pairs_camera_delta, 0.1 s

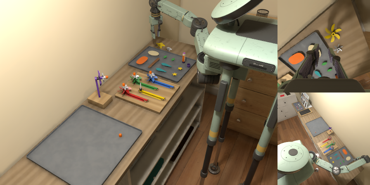R 126 -422 1895, 5 76 65, 92 -29 26, 28. Base. Camera 1041, -5 -76 -65

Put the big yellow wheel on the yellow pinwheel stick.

position x=+0 y=+0 z=+0 | base forward=+0 left=-24 turn_left=+0.0
